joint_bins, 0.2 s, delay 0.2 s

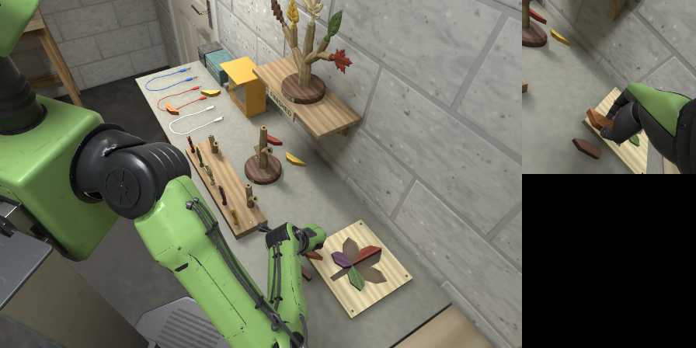R joints -36 47 116 -52 62, 316 -395 106, 1 -8 -100, 90 -43 4, 7, tips 15 32 124, 16 64 126, 6 44 63, -10 43 56. Torso joints 913. Base. Camera -156 -438 986, 60 24 -77, 37 -93 0

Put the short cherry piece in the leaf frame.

147 121 114 113 136 0 128 128 128 128 128 128 128 128 128 128 128 128 128 128 128 128
